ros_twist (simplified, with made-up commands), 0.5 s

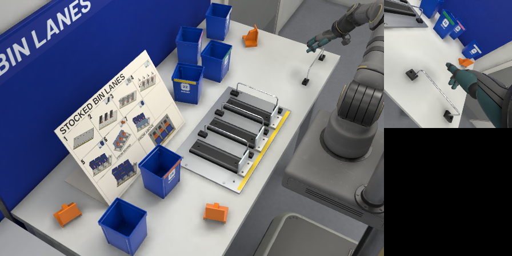R 284 -472 90, -10 -5 -99, 99 2 -10, 0, tips 54 81 67, 19 67 88, 4 71 93. Base. Camera 5 947 1159, 35 -58 -74, -86 -51 -1

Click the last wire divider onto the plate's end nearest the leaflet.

twist: {linear: {x: -0.008, y: -0.001, z: -0.088}, angular: {x: 0.01, y: 0.01, z: 0.00}}
gripper: {position: 0.000}
thumb: {thumb_x: 0.000, thumb_y: 0.000, thumb_z: 0.000}
index: {index_x: 0.000, index_y: 0.000, index_z: 0.000}
middle: {middle_x: 0.000, middle_y: 0.000, middle_z: 0.000}
cmd_vel: {linear: {x: 0.000, y: 0.000}, angular: {z: 0.000}}
